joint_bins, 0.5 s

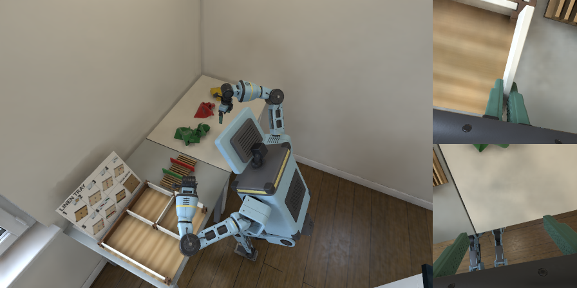R joints 10 144 48 89 138 -97 37, 474 -266 1120, 0 0 -100, 0 -100 0, 110. L joints 127 60 -77 123 -83 100 66, 443 265 892, 5 0 -100, 4 -100 0, 7. Torso joints 284. Base. Camera 51 791 2191, 26 -59 -77, -89 -45 4

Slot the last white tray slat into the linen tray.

128 128 128 128 128 128 128 255 126 129 127 128 127 127 128 1 128 128 128 128
